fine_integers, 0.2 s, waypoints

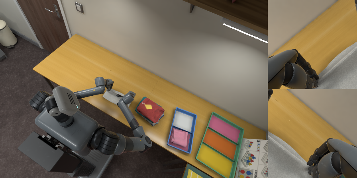R 542 -110 879, -7 3 -100, 99 8 -7, 0, tips 17 45 121, 24 57 125, 6 57 124, -13 50 121. L 544 95 877, -8 -4 -100, -100 6 7, 0, tips 16 -39 124, 24 -50 125, 6 -54 126, -13 -48 121. Base. Camera -33 -331 2115, 48 16 -86, 49 -86 11
54196,-10998,87897,-20816,-22476,384,0,1659,4455,12091,2442,5747,12507,560,5706,12446,-1284,5012,12132,54398,9474,87691,20960,-22287,-367,0,1598,-3912,12413,2376,-5039,12490,560,-5363,12618,-1262,-4767,12099,0,0,0

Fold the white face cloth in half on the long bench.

52784,-11101,89848,-20573,-22169,1074,0,2162,7335,10480,2241,3433,11400,560,4501,11845,-1294,5033,12131,52958,9646,89612,20935,-22251,-510,48,2261,-7868,10244,2197,-2692,11364,560,-3957,11846,-1270,-4761,12100,1,0,-3
